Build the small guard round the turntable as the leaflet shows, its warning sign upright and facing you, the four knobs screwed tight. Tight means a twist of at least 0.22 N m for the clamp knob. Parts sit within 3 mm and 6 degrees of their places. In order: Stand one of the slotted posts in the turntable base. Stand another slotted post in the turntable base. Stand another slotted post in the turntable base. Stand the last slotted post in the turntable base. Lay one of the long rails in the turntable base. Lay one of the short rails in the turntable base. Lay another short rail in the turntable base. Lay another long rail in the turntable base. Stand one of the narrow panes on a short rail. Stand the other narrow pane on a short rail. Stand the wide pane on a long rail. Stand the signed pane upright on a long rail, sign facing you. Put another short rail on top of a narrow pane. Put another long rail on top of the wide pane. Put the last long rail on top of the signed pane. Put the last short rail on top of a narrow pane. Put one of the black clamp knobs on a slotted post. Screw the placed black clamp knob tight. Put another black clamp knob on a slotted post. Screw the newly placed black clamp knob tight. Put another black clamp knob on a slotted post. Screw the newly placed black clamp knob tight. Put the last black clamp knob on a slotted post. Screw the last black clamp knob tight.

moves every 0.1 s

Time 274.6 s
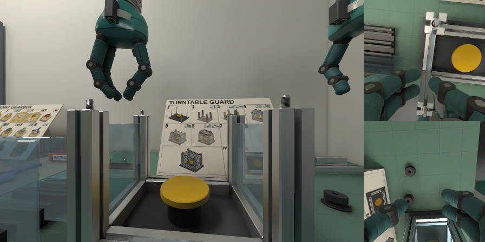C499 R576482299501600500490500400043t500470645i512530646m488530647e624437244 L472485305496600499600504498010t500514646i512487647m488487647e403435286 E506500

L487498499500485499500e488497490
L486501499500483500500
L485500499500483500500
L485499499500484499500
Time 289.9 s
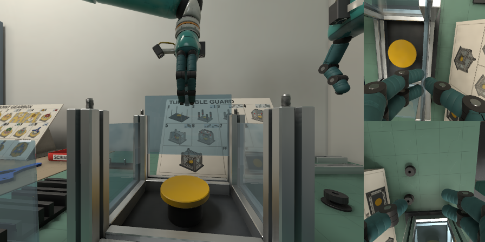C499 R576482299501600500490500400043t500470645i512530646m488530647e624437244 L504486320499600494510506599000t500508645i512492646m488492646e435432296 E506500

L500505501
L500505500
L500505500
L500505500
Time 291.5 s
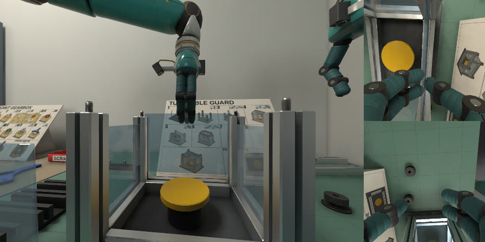C500 R576483301501600500490500400043t500470645i512530646m488530647e625437246 L503497322499600494510506599000t500508645i512492646m488492646e434436299 E506500

L500505499
L500505499
L500505500
L500505500
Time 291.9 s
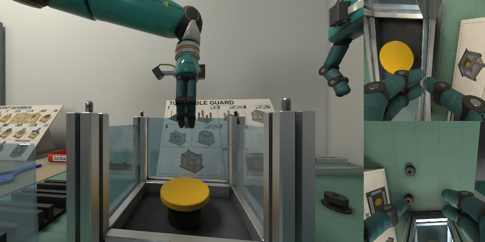C500 R576483301501600500490500400043t500470645i512530646m488530647e625437246 L504499322499600494510506599000t500508645i512492646m488492646e434437299 E506500

L500505500
L500505500
L500505500
L500505500
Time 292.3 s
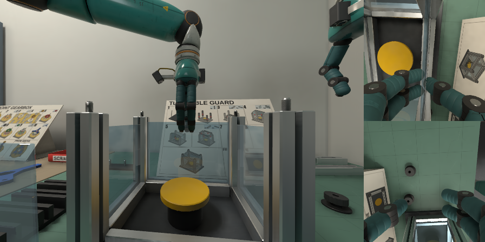C500 R576483301501600500490500400043t500470645i512530646m488530647e625437246 L503502322499600494510506599000t500508645i512492646m488492646e434438300 E506500

L500505500
L500504500
L501504500
L500500500
L500499500
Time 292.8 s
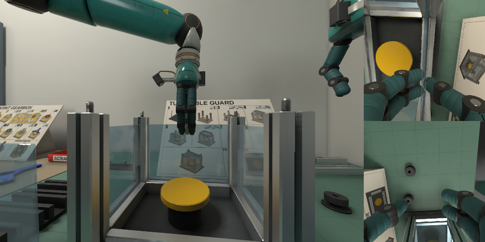C500 R571488301501600500490500401043t500470645i512530646m488530647e619442246 L499508323499600494510506599000t500508645i512492646m488492646e429444302 E506500

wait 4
L500500500t500484492i500514493m500515492
Lt500495498i500504498m500505498
Lt500501500i500499500m500499500
Lt500502500i500498500m500498500
Lt500503500i500497500m500497500
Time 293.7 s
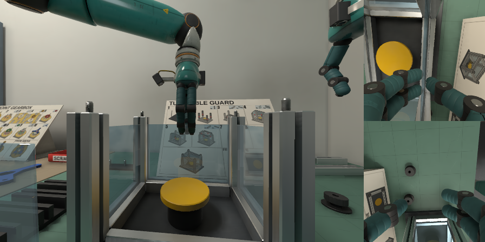C500 R576483301501600500490500400043t500470645i512530646m488530647e625437246 L504503322499600494510506599003t500510645i512490646m488490646e434439300 E506500

Lt500504500i500496500m500496500
Lt500506500i500495500m500495500
Li500497500
hold
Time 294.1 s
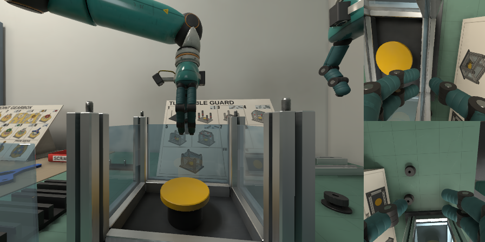C500 R576483301501600500490500400043t500470645i512530646m488530647e625437246 L504503322499600494510506599013t500515645i512486646m488486646e434439300 E506500

Li500499500
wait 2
L500499500
L500495500
L500490500
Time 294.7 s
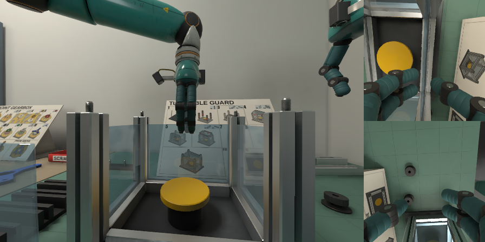C500 R576483301501600500490500400043t500470645i512530646m488530647e625437246 L504501322499600494510506599015t500516645i512485646m488485646e434439300 E506500

L500485500
L500480500
L500474501
L498472500
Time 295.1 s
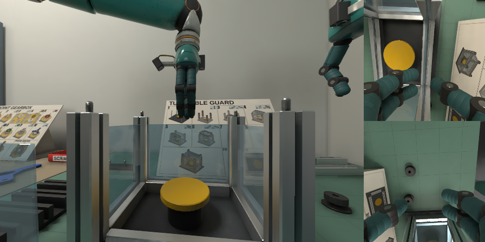C500 R576483301501600500490500400043t500470645i512530646m488530647e625437246 L503492322499600494510506599015t500517645i512485646m488485646e434435298 E506500

L491476497
L481482492
L469491488501500500500
L461497485
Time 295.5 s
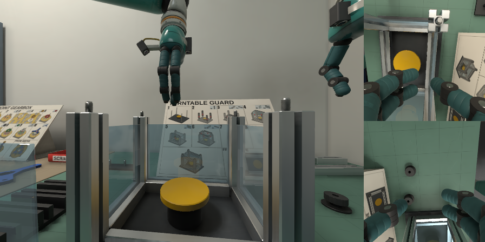C500 R576483301501600500490500400043t500470645i512530646m488530647e624437246 L496486319499600495510505599015t500517645i512485646m488485646e426432295 E506500

L458499483
L457499483500500500500e457498482
L458499483501500500500
L458499482
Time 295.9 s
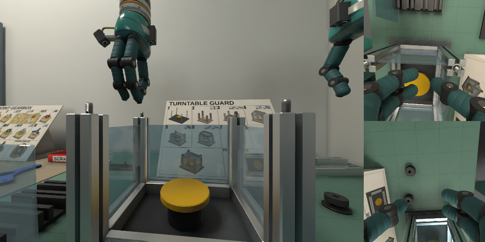C500 R576483301501600500490500400043t500470645i512530646m488530647e625437246 L477485311500600497510503599015t500517645i512485646m488485646e407431287 E506500

L458501483500500500500
L458501485500500500500
L459502485
L461501484501500500500
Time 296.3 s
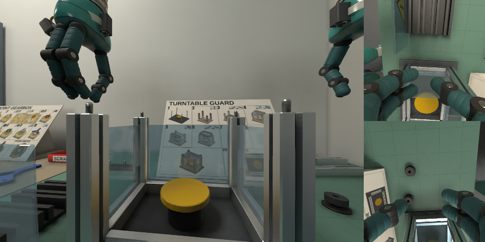C500 R571488301501600500490500401043t500470645i512530646m488530647e619442246 L454491306500600498510502599015t500517645i512485646m488485646e385440278 E506500

L460500483
L458499483
L458500484500500501500
L459502485
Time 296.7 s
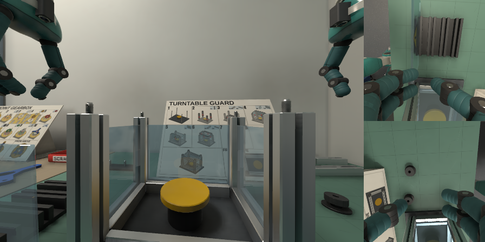C500 R571488301501600500490500401043t500470645i512530646m488530647e619442246 L433491298500600499510501599015t500517645i512485646m488485646e371445263 E506500

L465507487501500500500
L473513490
L485520495
L495524499
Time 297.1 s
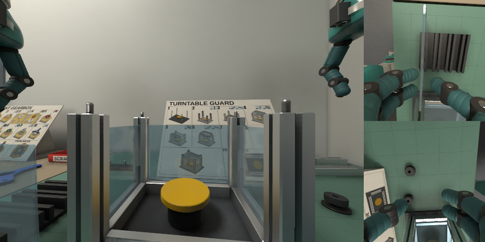C500 R571488301501600500490500401043t500470645i512530646m488530647e619442246 L423498294501600500510500599015t500517645i512485646m488485646e363451251 E506500

L499523500
L500520500
L500516499
L500512499
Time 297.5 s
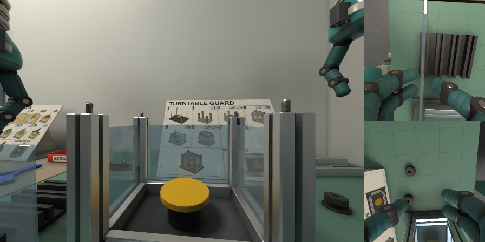C500 R576483301501600500490500400043t500470645i512530646m488530647e625437246 L428501292500600500510500600015t500517645i512485646m488485646e368447249 E506500

hold
hold
hold
L500500500
L500502500
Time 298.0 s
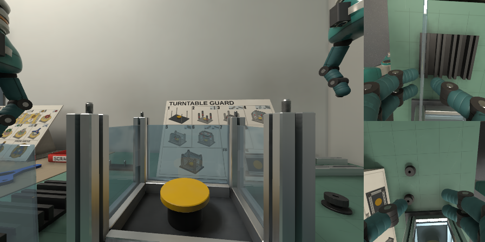C500 R576483301501600500490500400043t500470645i512530646m488530647e625437246 L428502292500600500510500600015t500517645i512485646m488485646e368448248 E506500

L500504500
L499505499
L499505499
L500505499
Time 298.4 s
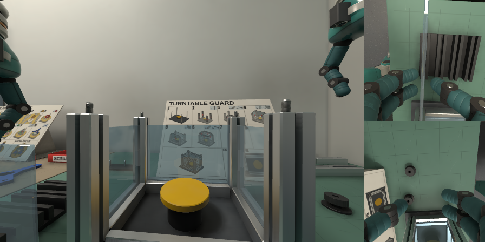C500 R576483301501600500490500400043t500470645i512530646m488530647e625437246 L428504292501600500510500600015t500517645i512485646m488485646e368448248 E506500

L500505500
L500505500500499500500
L500505500
L500505500
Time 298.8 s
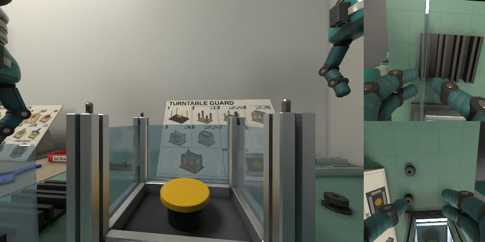C500 R576483301501600500490500400043t500470645i512530646m488530647e625437246 L428506292500600500509500600015t500517645i512485646m488485646e368448248 E506500

L500505501
L500505501
L500505501
L500505500
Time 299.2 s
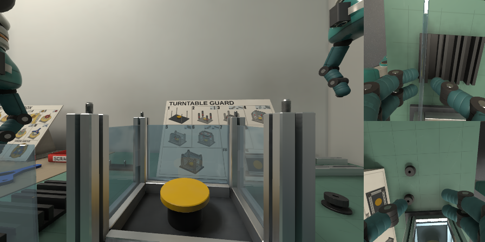C500 R576483301501600500490500400043t500470645i512530646m488530647e625437246 L428508292500600500509500600015t500517645i512485646m488485646e368448248 E506500

L500504500
L500502500
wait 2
Lt500496500i500504500m500504500
hold
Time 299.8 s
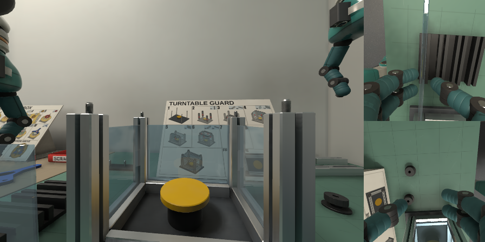C500 R576483301501600500490500400043t500470645i512530646m488530647e625437246 L428509292500600500509500600014t500516645i512485646m488485646e368449248 E506500

Lt500496500m500504500
Lt500496500i500504500m500505500
Lt500496500i500504500
Lt500496500i500504500m500505500
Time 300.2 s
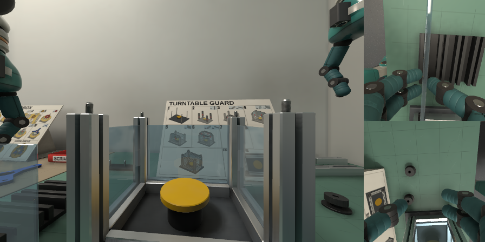C500 R576483301501600500490500400043t500470645i512530646m488530647e625437246 L428509292500600500509500600004t500511645i512490646m488490647e368449248 E506500

Lt500501500i500504500m500501500
Lt500495498i500503499m500504499
Lt500485492i500510495m500511494
Lt500476487i500516492m500518491
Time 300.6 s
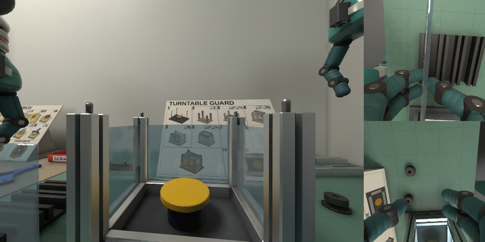C500 R576483301501600500490500400043t500470645i512530646m488530647e625437246 L428509292500600500509500600000t500509645i512492646m488492646e368449248 E506500

Lt500475485i500518490m500519490
Lt500476486i500518491
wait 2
L500499500
L500495500
L500491500
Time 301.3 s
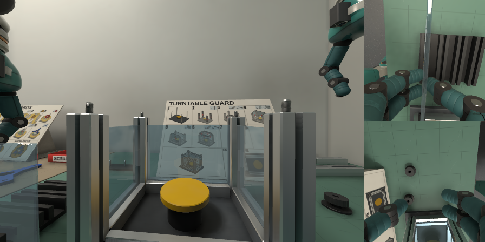C500 R576483301501600500490500400043t500470645i512530646m488530647e625437246 L428509292500600500509500600000t500508645i512492646m488492646e368448248 E506500

L501486500
L501481500
L500477501
L500473502
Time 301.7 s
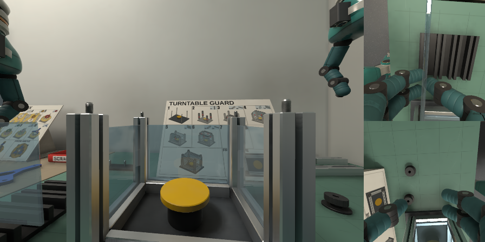C500 R576483301501600500490500400043t500470645i512530646m488530647e625437246 L428501293501600500509500600000t500508644i512492646m488492646e368447248 E506500

L501469501
L500465500
L499464500
L499463500
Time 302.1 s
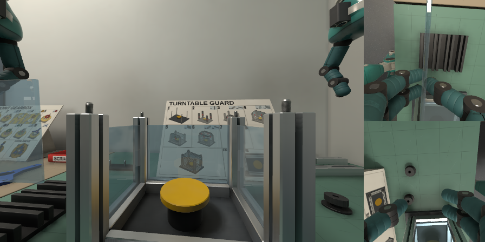C500 R576483301501600500490500400043t500470645i512530646m488530647e625437246 L428486293501600500509500600000t500508644i512492646m488492646e369445250 E506500

L501462500e508488508
L504462500499500501500e510486510
L510463499498501501500e513484514
L515465498497501501500e515484518
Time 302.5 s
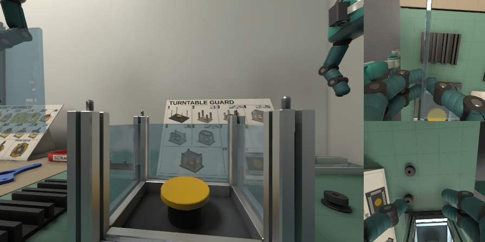C500 R571488302501600499490500401043t500470645i512530646m488530647e619442247 L425474294500600499510501599000t500508644i512492646m488492646e368444256 E506500

L519468497497500501500
L522474497497500501500
L527481496498500500500
L531488496
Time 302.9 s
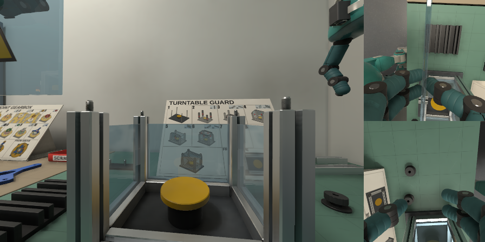C500 R571487302501600500490500401043t500470645i512530646m488530647e619442247 L435462293499600495510505599000t500508644i512492646m488492646e376436264 E506500

L534495496
L536498495
L538499495e523484514
L538499495e525484513
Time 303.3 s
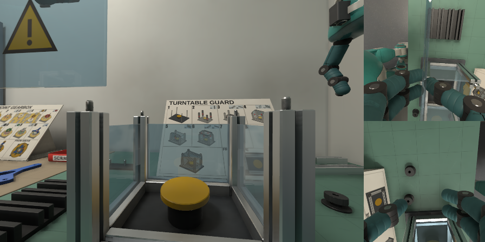C500 R571487302501600500490500401043t500470645i512530646m488530647e619442246 L450461290499600495510505599000t500508644i512492646m488492646e386430271 E506500

L537500494e526486513
L537501495e527488513
L538499497e529487513
L539500497e531488513
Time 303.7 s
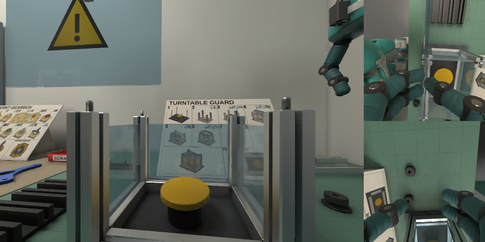C500 R576483301501600500490500400043t500470645i512530646m488530647e625437246 L470456287499600495509505599000t500508644i512492646m488492646e403419275 E506500

L539500497e532489511
L538501496e532491509
L536500496e532491508
L534500496e531492506
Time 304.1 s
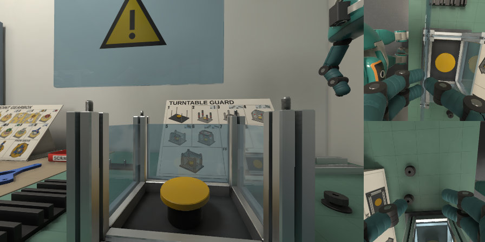C500 R576483301501600500490500400043t500470645i512530646m488530647e625437246 L489457285499600495509505599000t500508644i512492646m488492646e417415280 E506500

L531502496e527494505
L525505497e522498505
L515507498e513499503
L507511499
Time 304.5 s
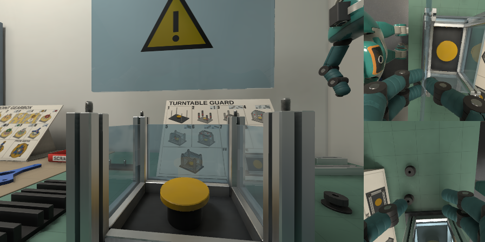C500 R576483301501600500490500400043t500470645i512530646m488530647e624437246 L500459284499600495510505599000t500508644i512492646m488492646e427414282 E506500

L502510500
L501508500
L500504500t500478487i500519490m500519490
L500501500
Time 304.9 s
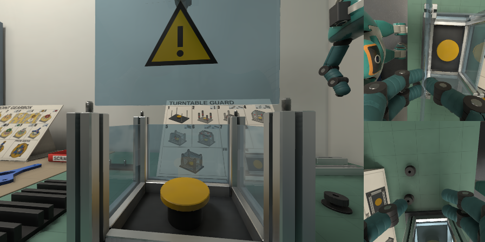C500 R571488301501600500490500401043t500470645i512530646m488530647e619442246 L495467285499600495510505599000t500508644i512492646m488492646e422419284 E506500

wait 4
L500500500
L500501501
L499501501
L499502501
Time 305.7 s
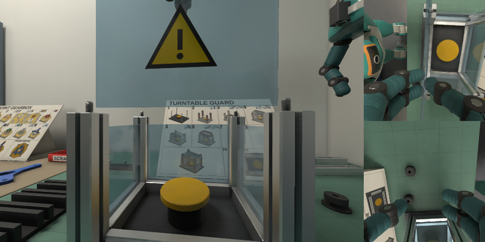C500 R576483301501600500490500400043t500470645i512530646m488530647e625437246 L500463284499600495510505599000t500508644i512492646m488492646e427415283 E506500

L500503501
L500503501
L500504500
L500505500
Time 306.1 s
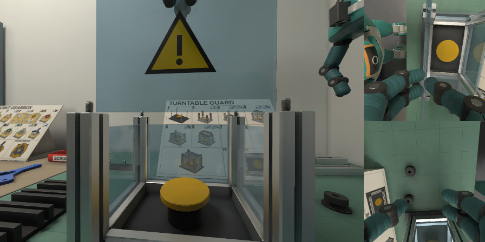C500 R576483301501600500490500400043t500470645i512530646m488530647e625437246 L500465285499600495510505599000t500508644i512492646m488492646e427416283 E506500

L500505500
L500505499
L500505500
L500505500
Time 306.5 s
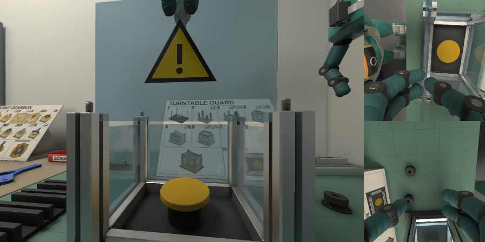C500 R576483301501600500490500400043t500470645i512530646m488530647e625437246 L500467285499600495510505599000t500508644i512492646m488492646e427416284 E506500

L500505500
L499505500
L499505500
L500505500
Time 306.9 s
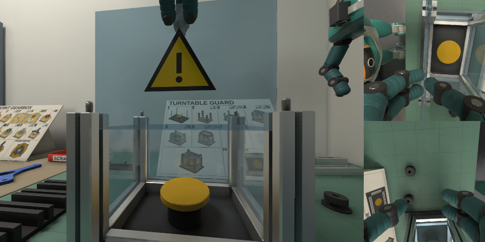C500 R576483301501600500490500400043t500470645i512530646m488530647e625437246 L500470285499600495510505599000t500508644i512492646m488492646e426417285 E506500

L501505500
L501505500
L500505500
L500505500
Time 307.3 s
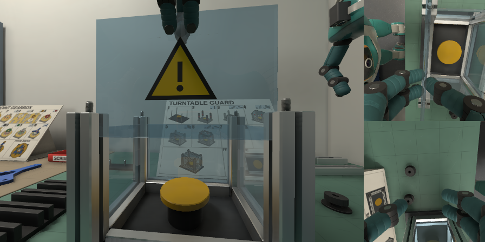C500 R576483301501600500490500400043t500470645i512530646m488530647e625437246 L500472285499600495509505599000t500508644i512492646m488492646e426418285 E506500

L500505501
L500505501
L500506500
L500506500
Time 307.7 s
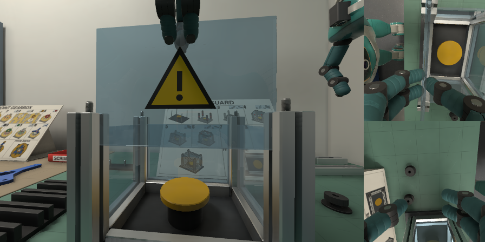C500 R576483301501600500490500400043t500470645i512530646m488530647e625437246 L500475285499600495510505599000t500508644i512492646m488492646e426419286 E506500

L499505500
L499505499
L500505499
L500505500
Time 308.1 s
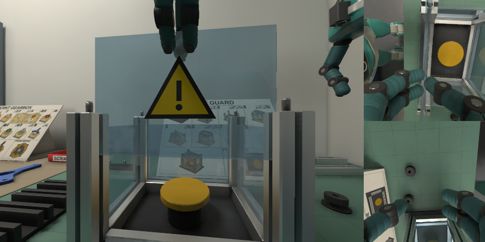C500 R576483301501600500490500400043t500470645i512530646m488530647e625437246 L500477285499600495510505599000t500508644i512492646m488492646e426420287 E506500

L500505500
L500505500
L500505500
L500505500
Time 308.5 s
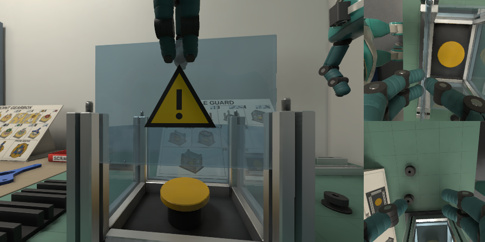C500 R576483301501600500490500400043t500470645i512530646m488530647e625437246 L500480285499600495510505599000t500508644i512492646m488492646e426420287 E506500

L500505500
L500505500
L500506500e499500499
L500506500e499499499
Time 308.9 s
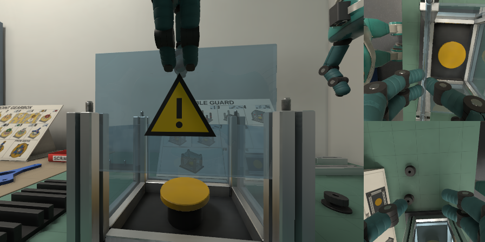C500 R576483301501600500491500400043t500470645i512530646m488530647e625437246 L500482285499600495510505599000t500508644i512492646m488492646e426421288 E506500

L499505500
L500504500
L500506500
L500505500
